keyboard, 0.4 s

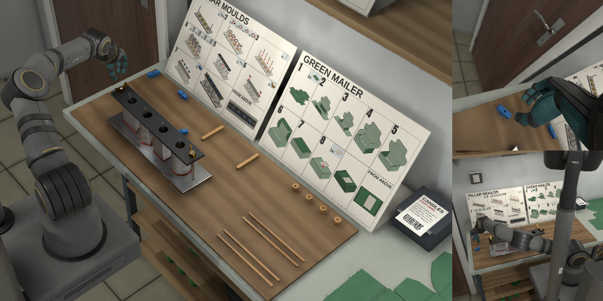R -309 1251 1554, 0 100 -1, 36 0 93, 25, tips 13 20 104, 20 57 105, 5 59 105. Base. Camera 1349, 1 71 70, 100 -1 0

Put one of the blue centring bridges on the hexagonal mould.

> f27 w5 x2 thumb -1 -6 2 index 1 4 1 middle 0 2 1
